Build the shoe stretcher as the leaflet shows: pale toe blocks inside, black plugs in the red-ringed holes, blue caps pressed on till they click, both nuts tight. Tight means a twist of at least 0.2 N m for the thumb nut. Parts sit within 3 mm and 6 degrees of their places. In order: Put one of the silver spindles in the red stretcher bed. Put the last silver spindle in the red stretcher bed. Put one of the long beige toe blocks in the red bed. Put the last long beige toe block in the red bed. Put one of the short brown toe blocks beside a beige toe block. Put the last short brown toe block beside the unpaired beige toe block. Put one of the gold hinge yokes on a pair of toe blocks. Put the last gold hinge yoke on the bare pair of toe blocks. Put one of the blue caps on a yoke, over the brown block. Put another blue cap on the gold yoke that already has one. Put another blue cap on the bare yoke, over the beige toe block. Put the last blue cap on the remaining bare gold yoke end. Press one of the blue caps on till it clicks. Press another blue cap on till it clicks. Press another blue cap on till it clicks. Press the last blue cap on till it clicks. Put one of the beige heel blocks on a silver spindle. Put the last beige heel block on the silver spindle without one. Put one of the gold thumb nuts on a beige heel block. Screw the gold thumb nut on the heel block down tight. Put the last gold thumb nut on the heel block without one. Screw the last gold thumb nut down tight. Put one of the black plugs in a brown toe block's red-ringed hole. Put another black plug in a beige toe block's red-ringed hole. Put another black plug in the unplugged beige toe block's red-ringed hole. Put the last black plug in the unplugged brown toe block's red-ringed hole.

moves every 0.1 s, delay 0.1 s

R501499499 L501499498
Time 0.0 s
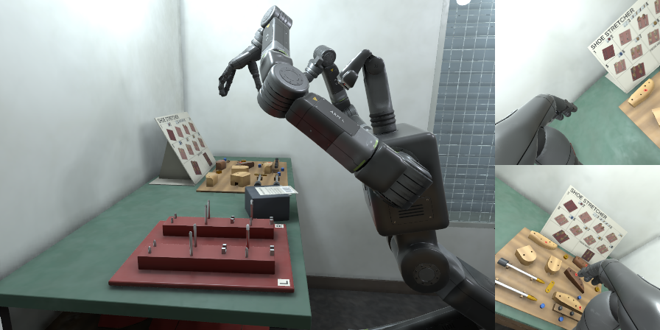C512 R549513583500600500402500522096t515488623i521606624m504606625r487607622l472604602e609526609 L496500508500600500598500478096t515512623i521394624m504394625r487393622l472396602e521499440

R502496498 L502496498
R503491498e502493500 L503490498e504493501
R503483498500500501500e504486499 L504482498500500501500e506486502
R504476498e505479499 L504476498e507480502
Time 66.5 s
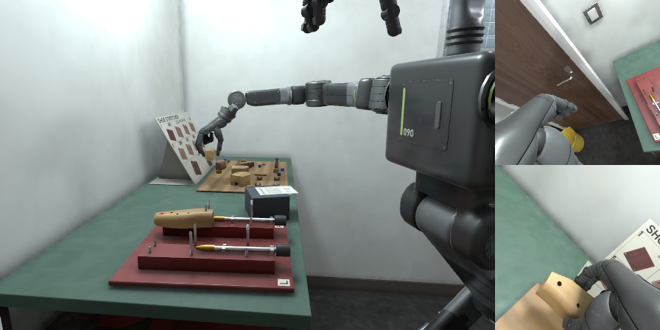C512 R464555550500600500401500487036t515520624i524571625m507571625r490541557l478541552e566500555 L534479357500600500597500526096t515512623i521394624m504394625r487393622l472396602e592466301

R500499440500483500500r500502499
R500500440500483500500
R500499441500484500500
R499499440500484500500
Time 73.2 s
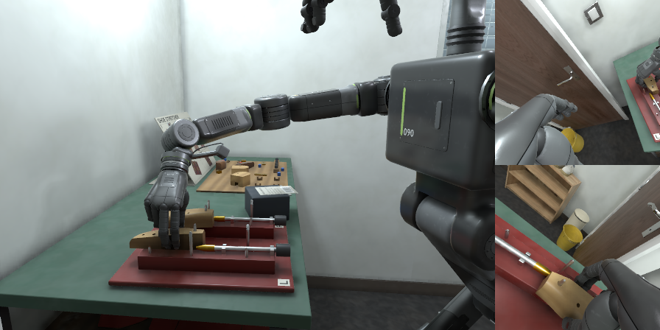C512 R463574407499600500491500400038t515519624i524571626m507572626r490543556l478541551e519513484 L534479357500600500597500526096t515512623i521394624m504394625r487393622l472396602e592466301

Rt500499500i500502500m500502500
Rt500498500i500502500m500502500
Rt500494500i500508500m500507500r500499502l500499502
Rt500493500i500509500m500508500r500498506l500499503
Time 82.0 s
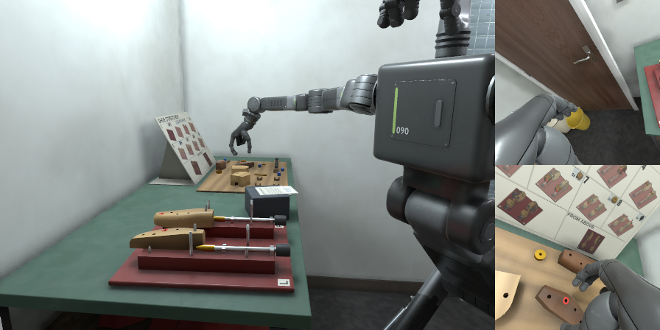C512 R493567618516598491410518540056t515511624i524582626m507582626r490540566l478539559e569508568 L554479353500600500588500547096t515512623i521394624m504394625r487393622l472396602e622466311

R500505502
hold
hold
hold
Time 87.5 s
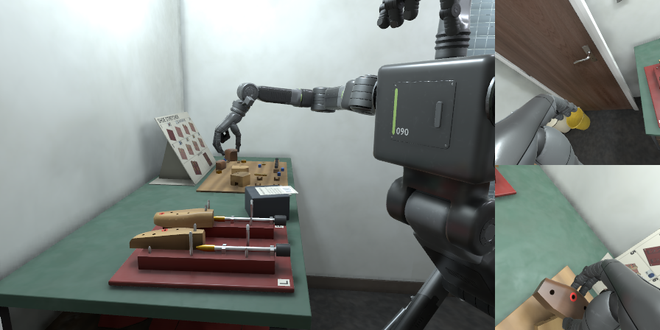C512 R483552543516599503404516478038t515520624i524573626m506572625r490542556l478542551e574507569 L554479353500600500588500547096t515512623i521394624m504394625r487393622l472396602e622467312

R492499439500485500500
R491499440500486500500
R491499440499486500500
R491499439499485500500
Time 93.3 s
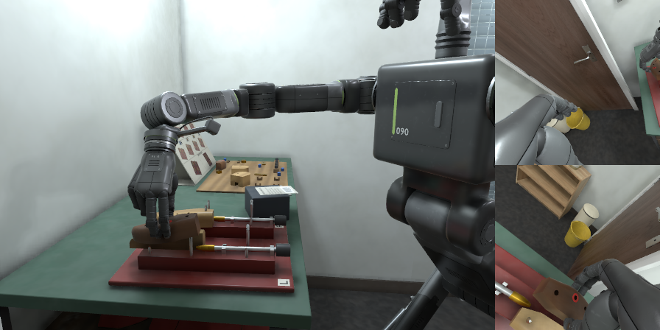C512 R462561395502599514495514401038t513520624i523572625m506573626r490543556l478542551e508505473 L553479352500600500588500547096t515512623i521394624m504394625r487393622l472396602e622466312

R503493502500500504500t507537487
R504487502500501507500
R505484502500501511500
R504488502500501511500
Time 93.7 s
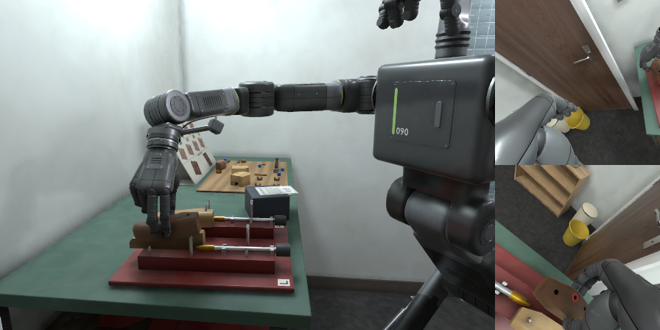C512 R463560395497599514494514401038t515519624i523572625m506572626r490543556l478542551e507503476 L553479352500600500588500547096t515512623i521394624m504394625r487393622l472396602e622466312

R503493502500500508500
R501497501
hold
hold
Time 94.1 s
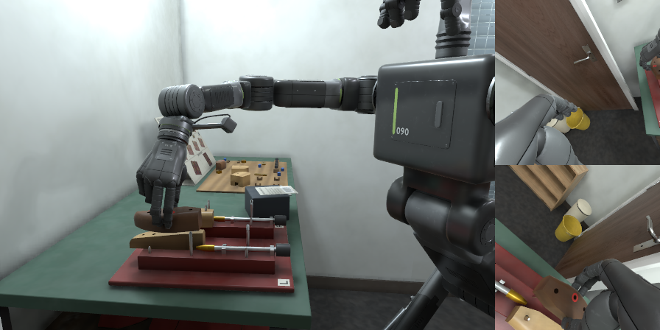C512 R463556395487598514492513401038t516519624i523572625m506572626r490543556l478542551e507500480 L553479352500600500588500547096t515512623i521394624m504394625r487393622l472396602e622466312

hold
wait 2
R501498502
hold
Rt503538486i498480494m499481493
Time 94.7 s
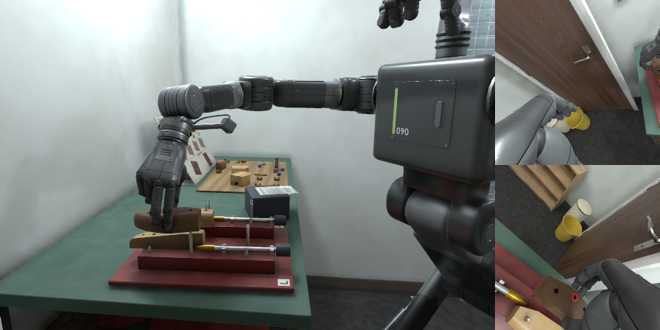C512 R463557395487598514492513401038t516519624i523572625m506572626r490543556l478542551e507500480 L553479352500600500588500547096t515512623i521394624m504394625r487393622l472396602e622466312

R501499501
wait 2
R501499501500499501500
R500501501500496501500
R499502501500495501500
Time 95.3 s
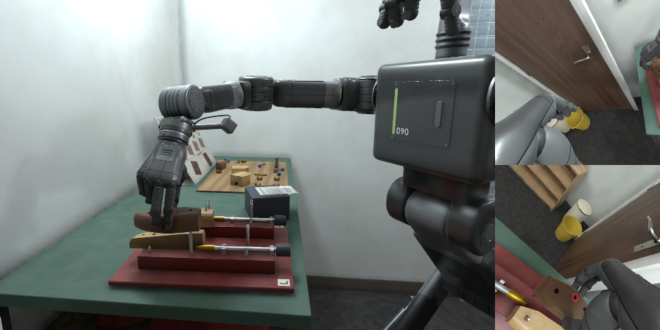C512 R463557395486598514493513401038t515520624i523573625m506572626r490543556l478542551e506500480 L553479352500600500588500547096t515512623i521394624m504394625r487393622l472396602e622466312

R500502501
R500501501
R501501501
R500501501
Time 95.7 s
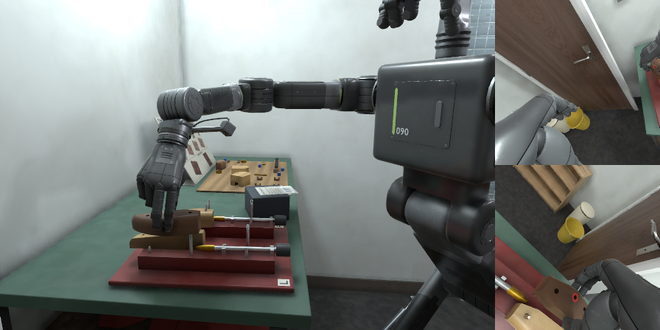C512 R463558395485598513497513401038t515520624i523573625m506572626r490543556l478542551e507501480 L553479352500600500588500547096t515512623i521394624m504394625r487393622l472396602e622466312

R501502501
R501503501
R501504501
R501504501
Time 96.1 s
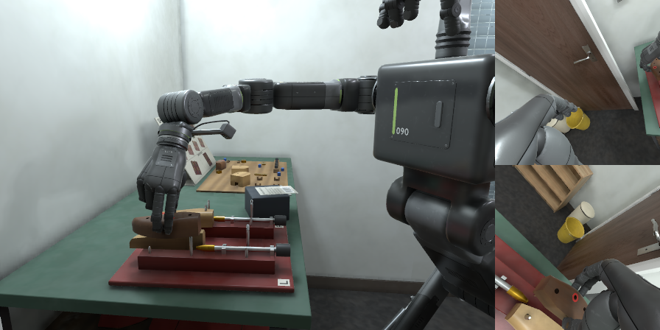C512 R463559395485598513496513401038t515520624i523573625m506572626r490543556l478542551e507502480 L553479352500600500588500547096t515512623i521394624m504394625r487393622l472396602e622466312

R501505501
R501506501
R502507502
R502507502
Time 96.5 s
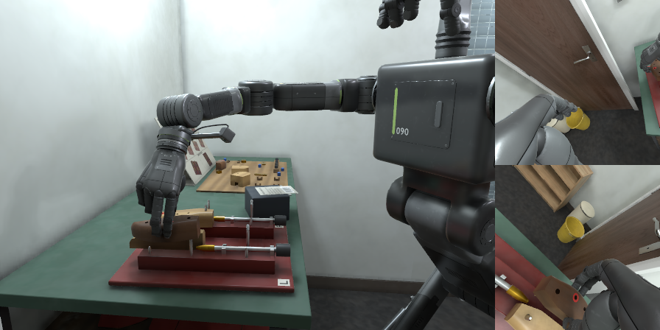C512 R463562395485598513496513401038t515520624i523573625m506572626r490543556l478542551e507503480 L553479352500600500588500547096t515512623i521394624m504394625r487393622l472396602e622466312

R501505502
R501505501
R501505501
R501505501
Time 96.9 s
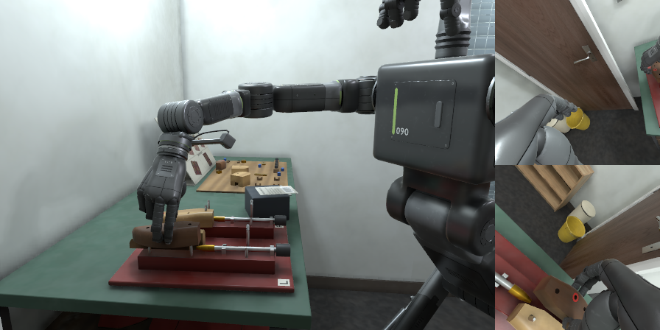C512 R463564395485598513496513401038t515520624i523573625m506572626r490543556l478542551e507505480 L553479352500600500588500547096t515512623i521394624m504394625r487393622l472396602e622466312

R501505502t503537487m500480492e500500499
R501504501
R501503501
hold
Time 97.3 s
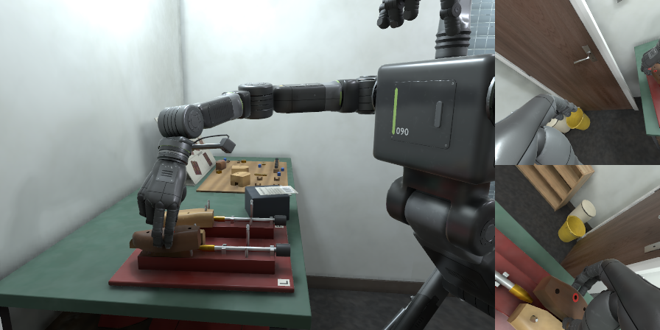C512 R463566395485598513496513401038t515520624i523573625m507572626r490543556l478542551e507505479 L553479352500600500588500547096t515512623i521394624m504394625r487393622l472396602e622466312

R501503502
R501505502
R500499501500500500500
R501498502
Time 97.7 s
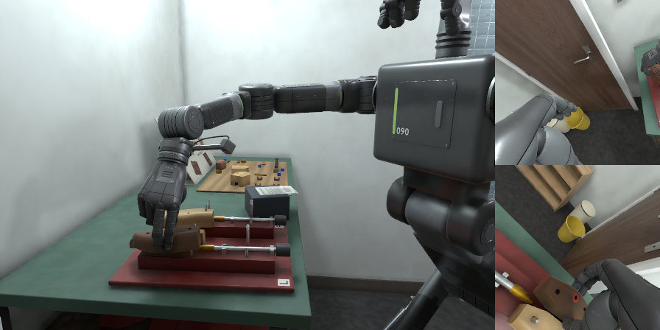C512 R463567395485598513496512401038t515519624i523572625m507572626r490543556l478542551e507505479 L554479352500600500588500547096t515512623i521394624m504394625r487393622l472396602e622466312

hold
hold
hold
hold
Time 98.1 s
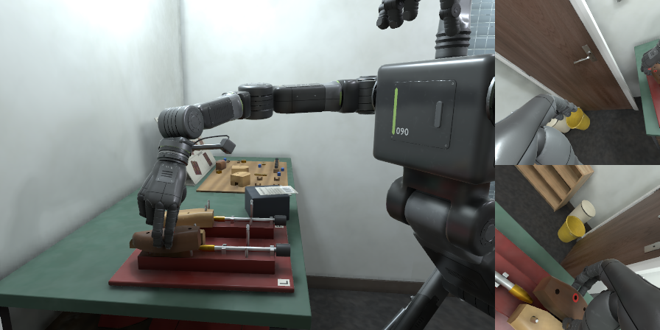C512 R463567395485598513496512401038t515519624i523572625m507572626r490543556l478542551e507505479 L553479352500600500588500547096t515512623i521394624m504394625r487393622l472396602e622466312

hold
R502498502500500501500
R502497502500501503500
R502498502499501503500
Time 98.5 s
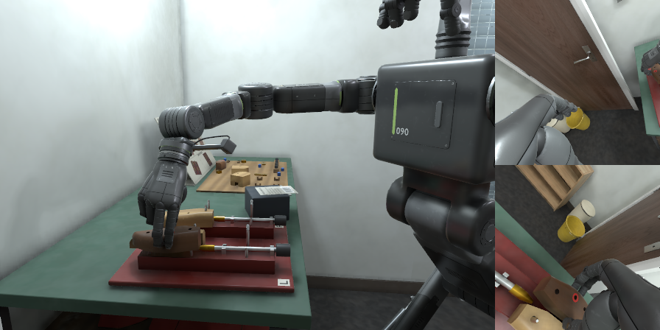C512 R463567395484598513496512401038t515519624i523572625m507572626r490543556l478542551e507505480 L553479352500600500588500547096t515512623i521394624m504394625r487393622l472396602e622466312

hold
R500500501
hold
R501500500
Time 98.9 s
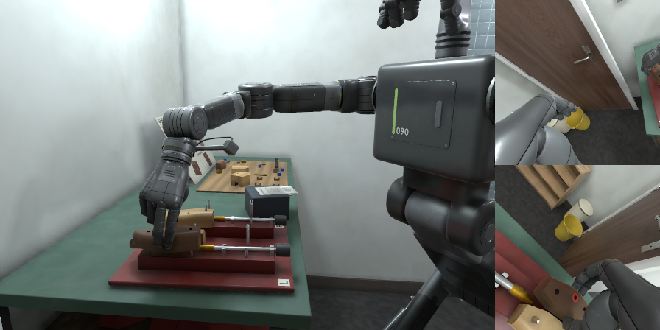C512 R463567395482598512495511401038t515519624i523572625m507572626r490543556l478542551e506505481 L553479352500600500588500547096t515512623i521394624m504394625r487393622l472396602e622466312

hold
R502499501
R502499502
hold
R502500503t505538487
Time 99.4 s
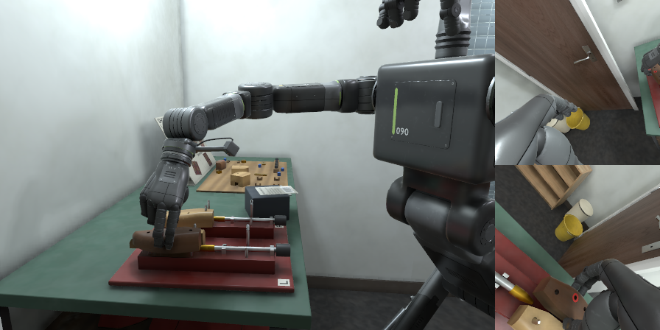C512 R463567395482598512495511401038t514519624i523572625m507572626r490543556l478542551e507505481 L553479352500600500588500547096t515512623i521394624m504394625r487393622l472396602e622466312

R501500503
R500500503
R500500502
R500499501
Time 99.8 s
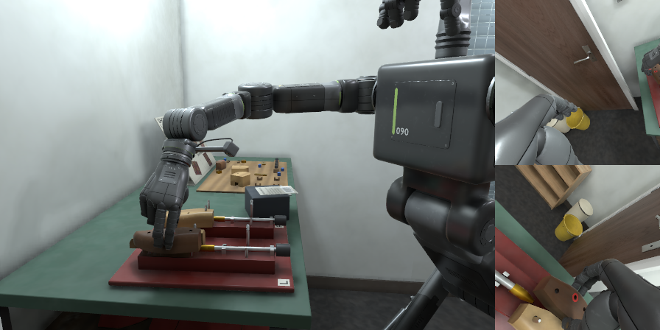C512 R463567395482598512495511401038t516519624i523572625m507572626r490543556l478542551e506505481 L553479352500600500588500547096t515512623i521394624m504394625r487393622l472396602e622466312

R500500500
R501500500
R502501501
R501501501
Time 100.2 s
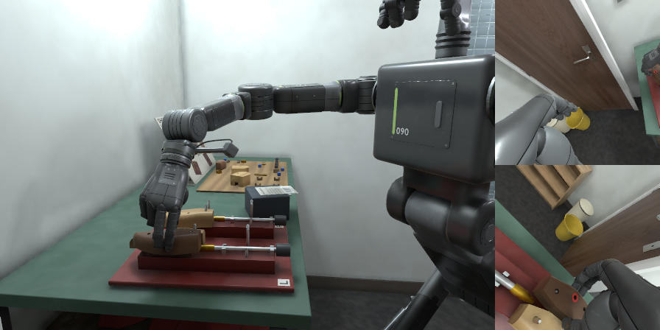C512 R463568395482598512495512401038t516519624i523572625m507572626r490543556l478542551e507505481 L553479352500600500588500547096t515512623i521394624m504394625r487393622l472396602e622466312

R501503501
R501506501
R501508502
R500499501
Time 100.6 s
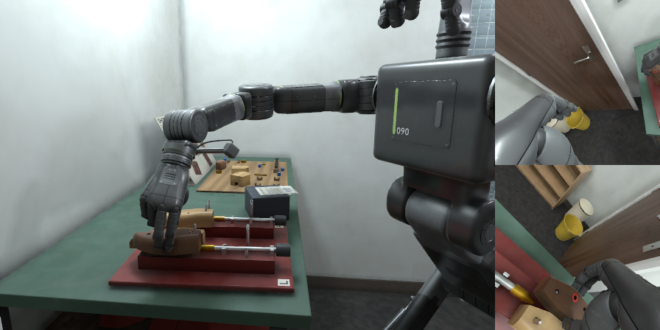C512 R463568395482598512495512401038t515519624i523572625m507572626r490543556l478542551e507506481 L554479352500600500588500547096t515512623i521394624m504394625r487393622l472396602e622466312

hold
R500499501
hold
hold
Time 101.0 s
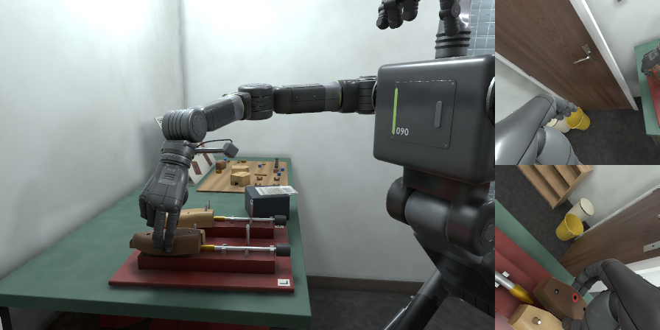C512 R463568395482598513495512401038t515519624i523572625m507572626r490543556l478542551e507506480 L553479352500600500588500547096t515512623i521394624m504394625r487393622l472396602e622466312

hold
R501499502t503528492i499486497m499486495
Rt501508499i500496499m500496499
Rt500499500i500501500m500501500
Rt500499500i500501500m500501500
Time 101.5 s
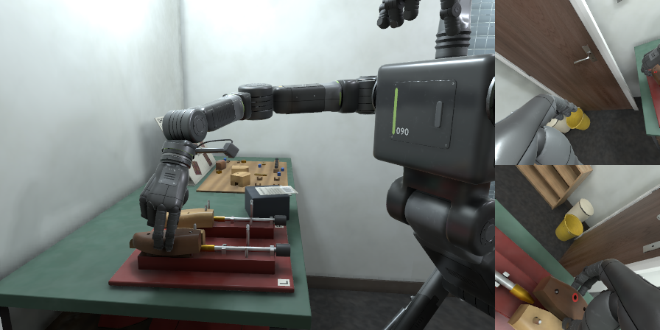C512 R463568395482598512495512401039t515519624i524573625m507573626r490543556l478542551e507506481 L553479352500600500588500547096t515512623i521394624m504394625r487393622l472396602e622466312

Rt500498500i500501500m500501500
Rt500498500i500502500m500502500
Rt500494500i500506500m500506500r500499502l500499501
Rt501491500i500509500m500509499r500498504l501498503
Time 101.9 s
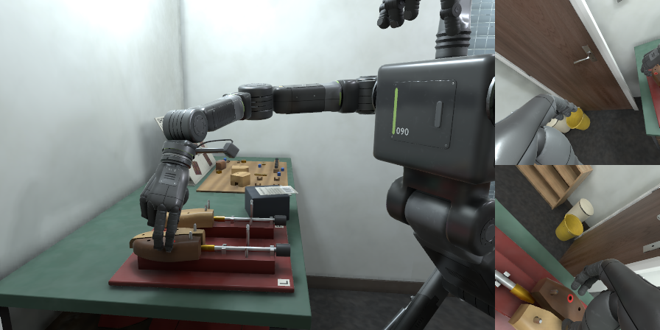C512 R463568395482598512495512401044t515516624i524576625m507575626r490543556l478542551e507506481 L553479352500600500588500547096t515512623i521394624m504394625r487393622l472396602e622466312

Rt500494500i500506500m500506499r500499503l501498506
Rt500498500i500502500r500499506l501499503
R501496501t500501500l500500502
R501483500r500499505l500500502
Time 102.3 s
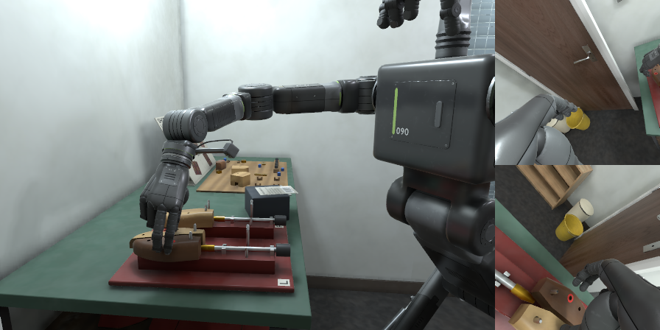C512 R463568395482598512495512401058t515510624i524582625m507582625r490541561l479540556e507506481 L553479352500600500588500547096t515512623i521394624m504394625r487393622l472396602e622466312

R500468500t500501500
R500454500t500501500r500500502
R501451501501500500500l500500502e501474500
R502457501r500500501
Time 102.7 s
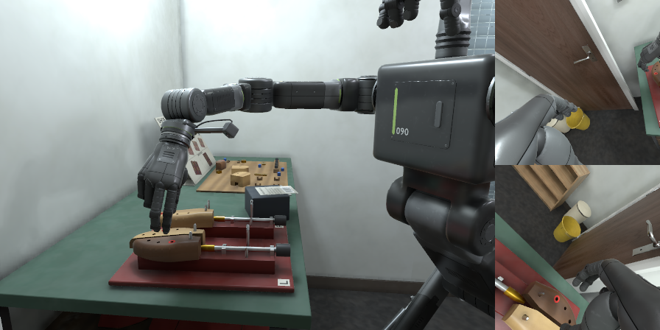C512 R463555395482598512495511401056t515511624i524582625m507582625r490540565l478539558e506501482 L553479352500600500588500547096t515512623i521394624m504394625r487393622l472396602e622466312

R502468501l501500501
R501483501l501500501
hold
hold
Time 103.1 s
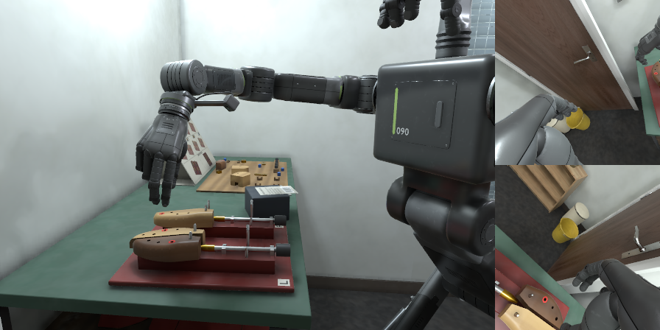C512 R463544395482598513495512401056t515511624i524582625m507582625r490540566l479539559e507494481 L553479352500600500588500547096t515512623i521394624m504394625r487393622l472396602e622466312

hold
hold
B498496496
B494484486
B488470473
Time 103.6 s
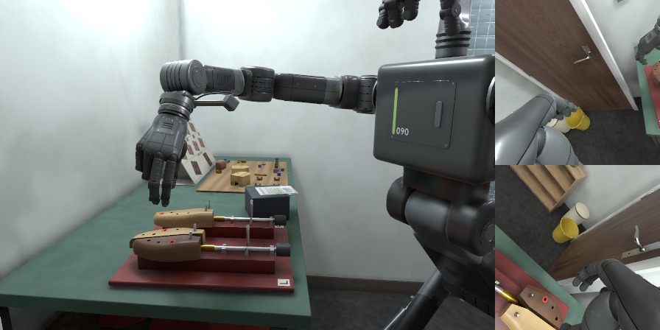C512 R463545396482597513494513401056t515511624i524582625m507582625r490540566l479539560e507494482 L553479352500600501588500547096t515512623i521394624m504394625r487393622l472396602e622466312

B483457461
B479449453
B478447452
B479451456
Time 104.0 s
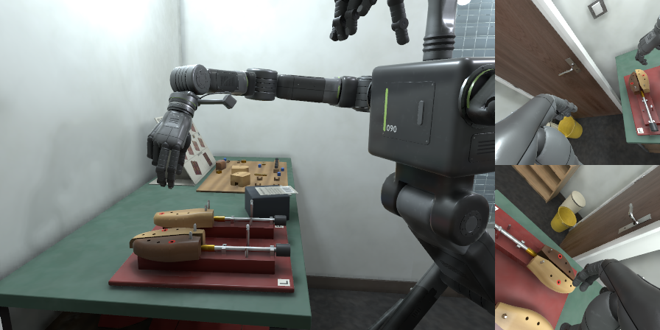C512 R459545430484598515484512402056t515511624i524582625m507582625r490540566l479539560e512494512 L544479378500600500593500538096t515512623i521394624m504394625r487393622l472396602e608465330

B483459462
B488472473
B494487487
hold
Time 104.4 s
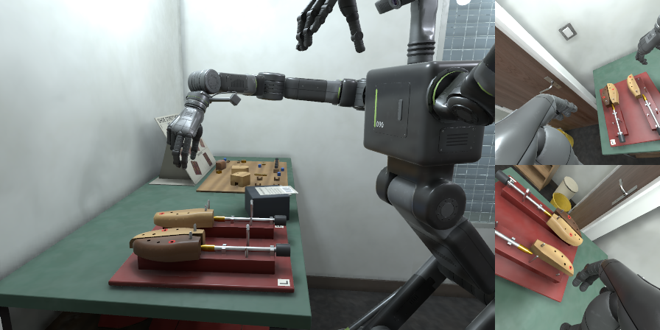C512 R460544468485598516473512404056t515511624i524582625m507582625r490540566l479539560e521494540 L539479407500600500596500527096t515512623i521394624m504394625r487393622l472396602e597466350

hold
hold
hold
hold
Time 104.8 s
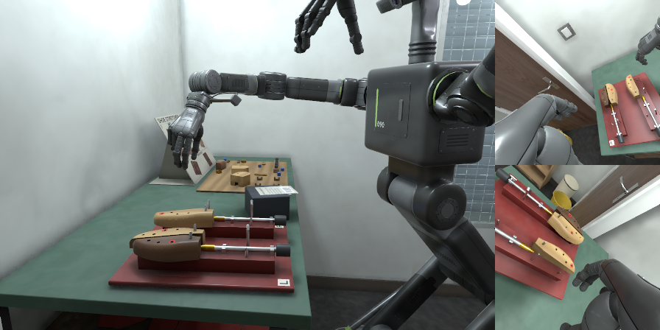C512 R460545467486597517473513405056t515511624i524582625m507582625r490540566l479539560e522494542 L538479405500600501596500527096t515512623i521394624m504394625r487393622l472396602e597466351

hold
hold
hold
hold
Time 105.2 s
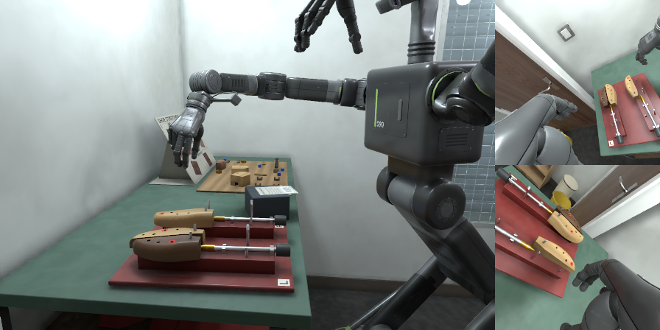C512 R460544468485598517473512405056t515511624i524582625m507582625r490540566l479539560e522494542 L539479406500600500596500527096t515512623i521394624m504394625r487393622l472396602e597466351

hold
R502500517499504500500
R503501533498508500500
R503503550497512500500
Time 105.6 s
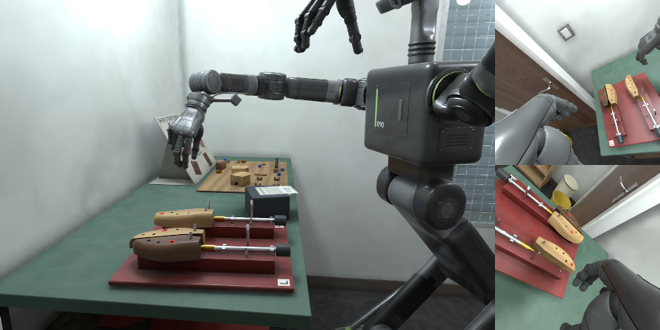C512 R460545469486598517471512405056t515511624i524582625m507582625r490540566l479539560e522494543 L538479406500600500596500527096t515512623i521394624m504394625r487393622l472396602e597466351

R504504557496513499500e514501548
R504505561496514499500e519500550
R504505560496514499500
R504506560496515500500
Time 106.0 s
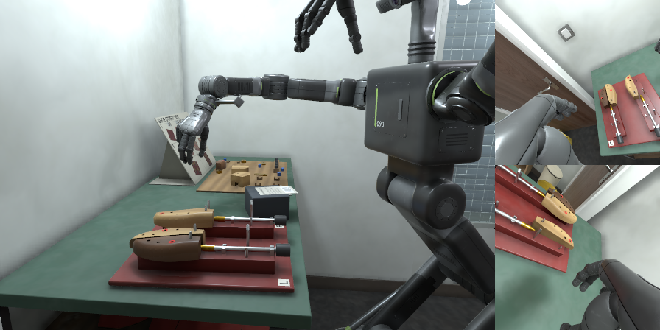C512 R461546490489598514456508411056t515511624i524582625m507582625r490540566l479539560e528494563 L539479406500600500596500527096t515512623i521394624m504394625r487393622l472396602e597466351

R504506560496515500500
R504505560497515500500
R504505561497515500500e528502536
R504504559497514500500
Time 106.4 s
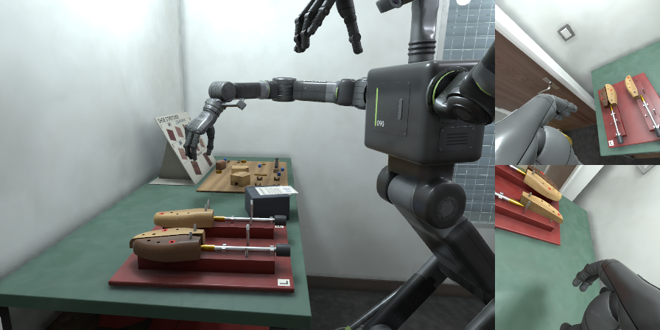C512 R462549514492599511438503421056t515511624i524582625m507582625r490540566l479539560e538497580 L538479406500600500596500527096t515512623i521394624m504394625r487393622l472396602e597466351

R504504559496514501500
R504505559496515501500
R505506561497515501500
R505505560497515501500
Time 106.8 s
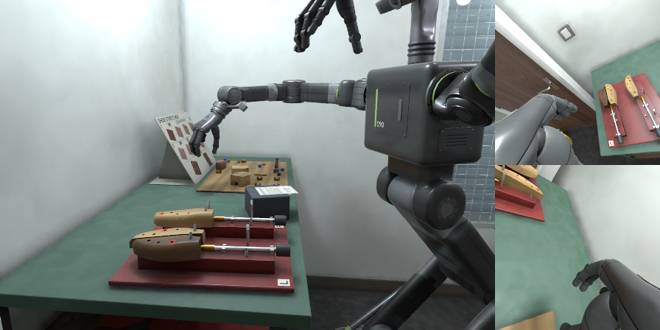C512 R463551537493599507424499435056t515511624i524582625m507582625r490540566l479539560e549499593 L539479406500600500596500527096t515512623i521394624m504394625r487393622l472396602e596466351

R504505559497515502500e529502520
R504505559497515502500e527501517
R504505559497514502500e526501515
R504505559497514502500
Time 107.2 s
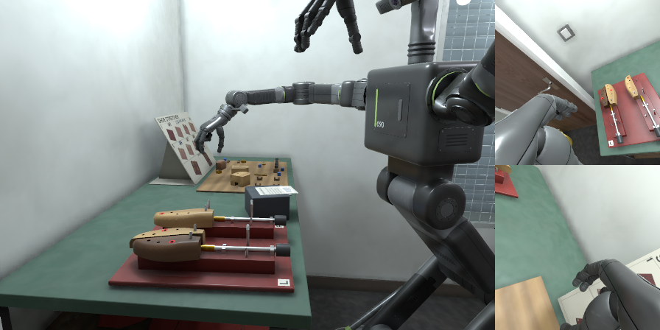C512 R465554561492600504412495452056t515511624i524582625m507582625r490540566l479539560e561500601 L539479407500600500596500527096t515512623i521394624m504394625r487393622l472396602e596466351

R504506559498515502500
R504505559498515502500
R505505559498515502500
R505505558497514503500
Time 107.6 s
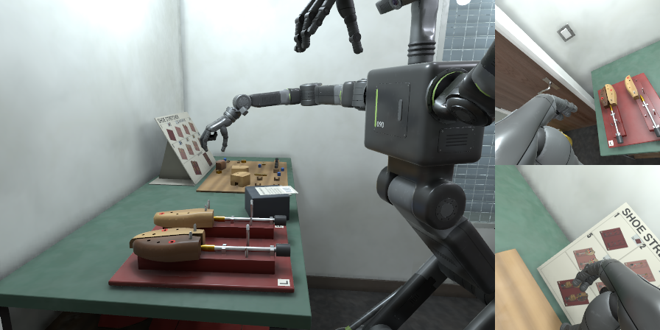C512 R466557584490599502405491471056t515511624i524582625m507582625r490540566l479539560e569502605 L539479407500600500596500527096t515512623i521394624m504394625r487393622l472396602e596466351

R504505558498514503500
R504506559498515503500
R504507558498515503500
R504514555499514503500
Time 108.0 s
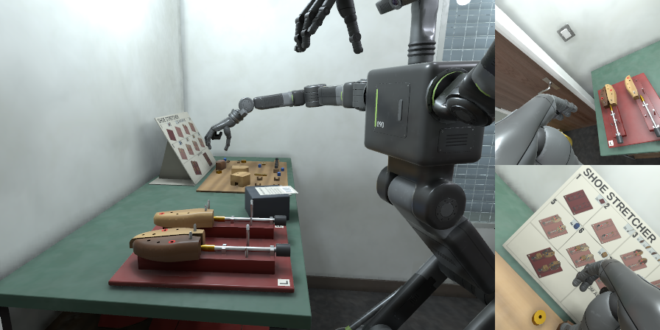C512 R467559608486599501401487491056t515511624i524582625m507582625r490540566l479539560e574503607 L539479407500600500596500527096t515512623i521394624m504394625r487393622l472396602e596466351

R504520549499513503500
R503525534500509502500
R502525521500506501500
R500516508
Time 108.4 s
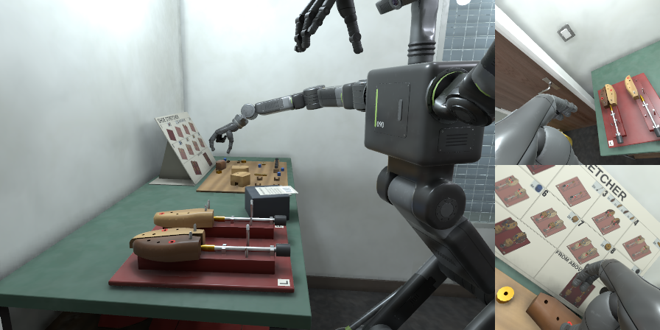C512 R468567628483599501402483508056t515511624i524582625m507582625r490540566l479539560e573505607 L539479407500600500596500527096t515512623i521394624m504394625r487393622l472396602e597466351

hold
hold
hold
hold
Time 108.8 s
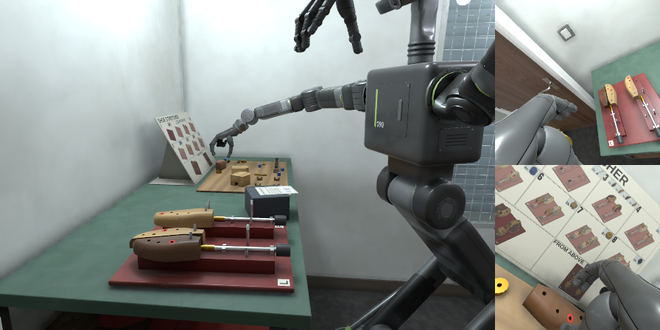C512 R468571630483599501402483510056t515511624i524582625m507582625r490540566l479539560e571506606 L539479407500600500596500527096t515512623i521394624m504394625r487393622l472396602e597466351

hold
R499499497
hold
hold
hold
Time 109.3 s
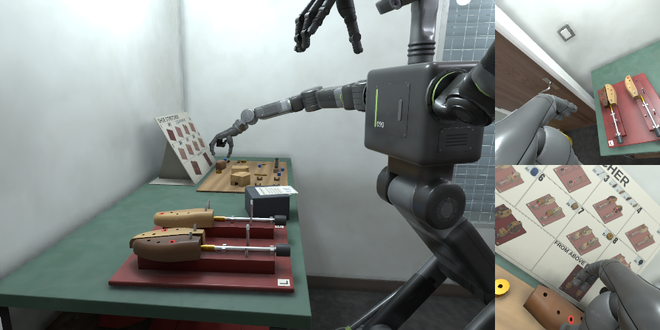C512 R468571629483599501402483510056t515511624i524582625m507582625r490540566l479539560e571506606 L539479407500600500596500527096t515512623i521394624m504394625r487393622l472396602e597466351

R502510499
R503521498501499501500e497502498
R503524498
R501518499
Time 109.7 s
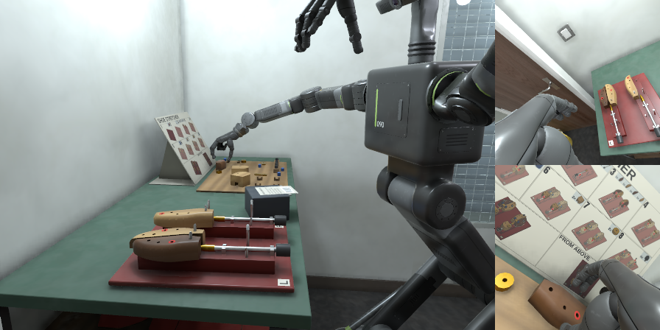C512 R469576629482598502402482509056t515511624i524582625m507582625r490540566l479539560e571507606 L539479407500600500596500527096t515512623i521394624m504394625r487393622l472396602e597466351

R500511499
hold
hold
hold
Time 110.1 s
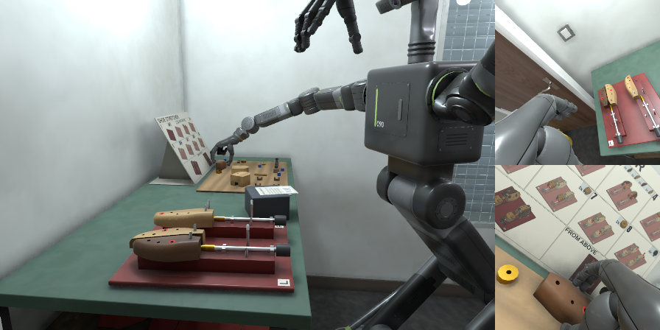C512 R469581629482598502402482509056t515511624i524582625m507582625r490540566l479539560e569508605 L539479407500600500596500527096t515512623i521394624m504394625r487393622l472396602e597466351

Rt500505500i500495500m499495500
hold
Rt500505500i500495500m500495500
Rt500504500i500495500m500495500
Rt500504500i500495500m500495500
